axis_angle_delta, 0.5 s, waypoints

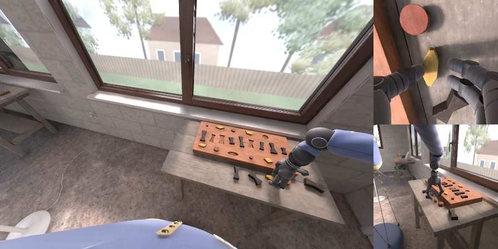R 565 -386 45, 0 0 -100, -98 21 0, 35, tips 0 -29 176, 15 28 178, -15 28 178. Base. Camera 133 16 790, 68 21 -71, 29 -96 -1

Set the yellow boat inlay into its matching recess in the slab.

position: 0.9 -0.1 0.3; gripper: 3.5; thumb: 0.0 0.0 0.0; index: 0.0 0.1 0.0; middle: 0.0 0.0 0.0
base: 0.0 0.0 0.0
